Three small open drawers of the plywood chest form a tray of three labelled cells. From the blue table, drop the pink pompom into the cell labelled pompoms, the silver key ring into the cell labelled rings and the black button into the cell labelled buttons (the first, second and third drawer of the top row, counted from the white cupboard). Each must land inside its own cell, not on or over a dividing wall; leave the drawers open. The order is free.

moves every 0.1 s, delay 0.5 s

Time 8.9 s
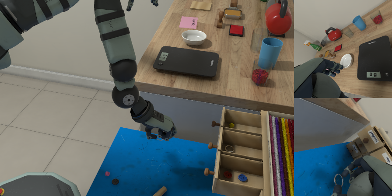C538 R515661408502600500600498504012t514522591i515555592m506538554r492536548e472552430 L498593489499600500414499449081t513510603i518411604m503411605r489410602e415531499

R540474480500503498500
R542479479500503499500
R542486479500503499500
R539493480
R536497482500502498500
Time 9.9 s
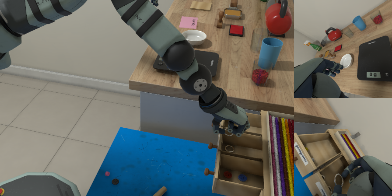C538 R558636388505600500600495494012t514522591i515555592m506538554r492536548e477546409 L498593489499600500414499449081t513510603i518411604m503411605r489410602e415531500

hold
hold
R498498500
hold
hold
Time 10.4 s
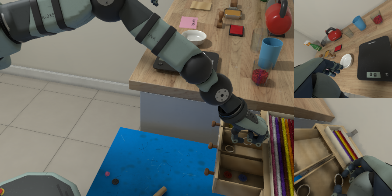C538 R567639384507600500600493493012t514522591i515555592m506538554r492536548e482556402 L498593489499600500414499449081t513510603i518411604m503411605r489410602e415531500

hold
R498498501
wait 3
Rt500502499i500498499
Rt501500500i500499500
R498498501t500499500i500501500
R498497501
R498496500t499498500i500502500
R497495500m500499504r500499503
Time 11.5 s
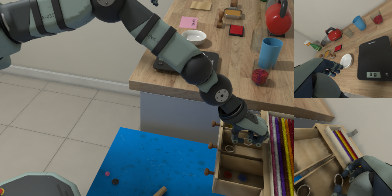C538 R567639384507600500600493493012t514522591i515555592m506538554r492536548e482556402 L498593489499600500414499449081t513510603i518411604m503411605r489410602e415531500

R492490501t500500499m500499506r500499505
R485484503t500501500m500499506
R472484506m500500504r500499504e490478517
R459489509500499501500
R451498509500498501500m500500502r500500502
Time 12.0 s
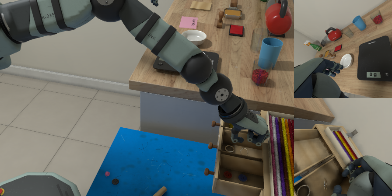C538 R567639384507600500600493493014t514521591i514557592m506538554r492536548e482556402 L498593489499600500414499449081t513510603i518411604m503411605r489410602e415531500

R448507508500497501500
R449515505
R451519505500498502500 L499500500
R452522505500497502500
R453524505500497502500
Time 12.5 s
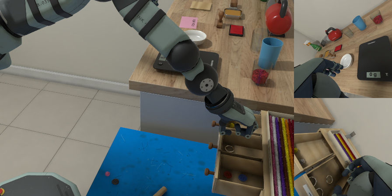C538 R556633386507600500600493493013t514521591i514557592m506537561r492534554e477545408 L498593489499600500414499449081t513510603i518411604m503411605r489410602e415531500

R453525505500498501500
R453525505500498501500
R452525505500498501500
R452525505500498501500e510519500
R454524504500497501500e511522498
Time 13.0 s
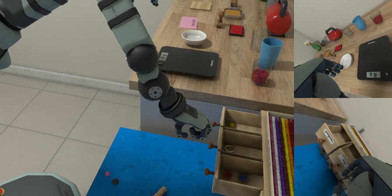C538 R530641389505600500600495498013t514521591i514557592m506536563r492534555e472540414 L498593489499600500414499449081t513510603i518411604m503411605r489410602e415531499

R453525504500497502500
R454526504500498501500
R455527505500498501500
R458529504500497501500
R463529504
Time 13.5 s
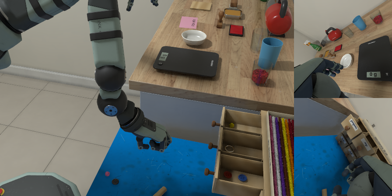C538 R506655391503600500600497502013t514521591i514557592m506536563r492534555e476546415 L498593490499600500414499449081t513510603i518411604m503411605r489410602e415531500

R473524502500498501500
R482518500
R490509501
R495502501
hold
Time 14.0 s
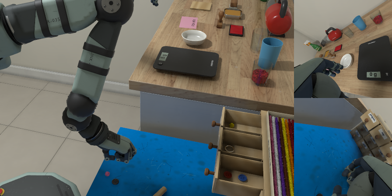C538 R482670394501600499600499507013t514521591i514558592m506536563r492534555e483564406 L498593490499600500414499449081t513510603i518411604m503411605r489410602e415531499

R498499499
hold
hold
R497499499
hold
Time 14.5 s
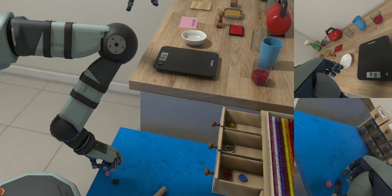C538 R474678395500600499600500508013t514521591i514558592m506536563r492534555e485580399 L498593490499600500414499449081t513510603i518411604m503411605r489410602e415531500

R497499499
hold
hold
R498507500
R498514501
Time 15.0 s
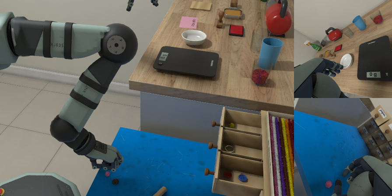C538 R474679394500600499600500509013t514521591i514558592m506536563r492534555e485581399 L498593490499600500414499449081t513510603i518411604m503411605r489410602e415531500

R498516502501500499500
R498513501
R497511500
R498509499
R498505499
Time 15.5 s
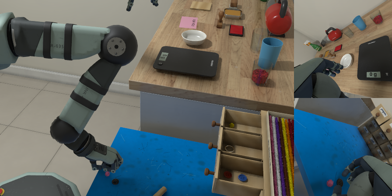C538 R474681394500600500600500509013t514521591i514558592m506536563r492534555e485581399 L498593490499600500414499449081t513510603i518411604m503411605r489410602e415531500

hold
hold
Rt500502500i500498500
Rt501505500i501495500
Ri501495500
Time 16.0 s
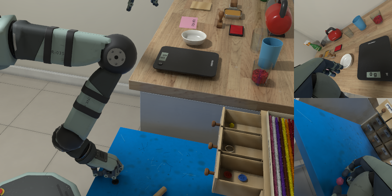C538 R475688395500600501600500508013t514521591i514558592m506536563r492534555e484586398 L498593490499600500414499449081t513510603i518411604m503411605r489410602e415531500

Ri500495500
Ri500495500
Rt500501500i501495500
Rt500502500i501494500
Rt500500499i500498499m500500499
Rm500500498r500500499
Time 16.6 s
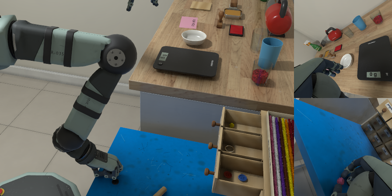C538 R475688395500600500600500508007t515525591i515553592m506536563r492534555e484586398 L498593490499600500414499449081t513510603i518411604m503411605r489410602e415531500

Rr500500498
Rt500503499i500498499m500500498
hold
Rr500500499
hold
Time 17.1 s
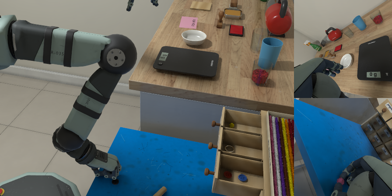C538 R475688395500600500600500508004t515526591i515548593m506536562r492534555e484586398 L498593490499600500414499449081t513510603i518411604m503411605r489410602e415531500

R498496499m500500499
R498492499
R498490500
R499490501
R501488500
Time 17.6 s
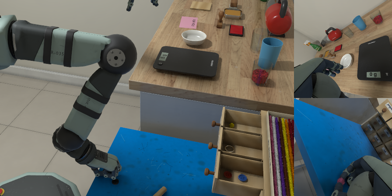C538 R475688395500600500600500508003t515527590i515548592m506537560r492534553e484586398 L498593490499600500414499449081t513510603i518411604m503411605r489410602e415531500

R504486500
R506482500
R507480501
R507482501
R505486501e498476501
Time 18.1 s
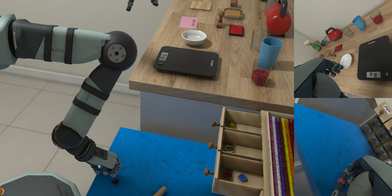C538 R475684395500600500600500508003t515527590i515548592m506537559r492534553e484584399 L498593490499600500414499449081t513510603i518411604m503411605r489410602e415531500

R502492500e498484499
R499496499e499494500
Re500500501
hold
hold
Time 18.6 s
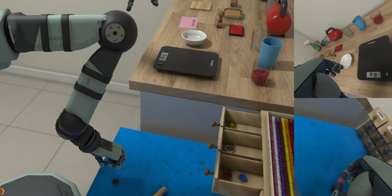C538 R479676396500600501600500509003t515527590i515548592m506537559r492534553e485572400 L498593490499600500414499449081t513510603i518411604m503411605r489410602e415531500

R502497501
R508494501
R515490502
R521486502
R529481503500500499500
